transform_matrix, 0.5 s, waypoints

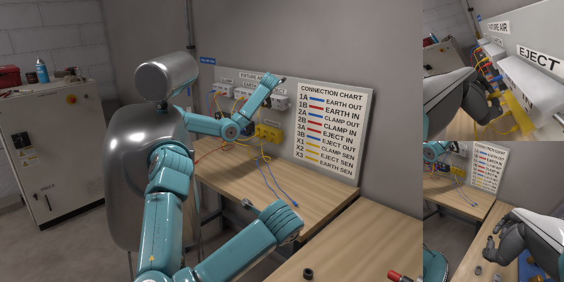R 312 -352 230, -18 39 -91, 91 42 0, 9, tips 18 30 106, 18 65 108, 6 43 74. L 584 446 312, 38 22 -90, 47 -88 -2, 3, tips 18 -34 106, 18 -58 108, 6 -45 62. Base. Camera 54 -912 790, 16 90 -41, 98 -20 -6
right matrix: -0.381 0.908 -0.176 0.312 0.821 0.420 0.387 -0.352 0.425 0.003 -0.905 0.230; gripper: 0.009; thumb: 0.018 0.030 0.106; index: 0.018 0.065 0.108; middle: 0.006 0.043 0.074
left matrix: 0.794 0.474 0.380 0.584 0.418 -0.880 0.224 0.446 0.441 -0.019 -0.897 0.312; gripper: 0.003; thumb: 0.018 -0.034 0.106; index: 0.018 -0.058 0.108; middle: 0.006 -0.045 0.062
base: 0.000 0.000 0.000

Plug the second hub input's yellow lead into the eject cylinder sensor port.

right gripper: 0.010; index: 0.017 0.065 0.108; middle: 0.006 0.044 0.074
left matrix: 0.802 0.473 0.364 0.600 0.424 -0.881 0.212 0.454 0.420 -0.016 -0.907 0.311; gripper: 0.000; thumb: 0.018 -0.036 0.105; index: 0.019 -0.054 0.106
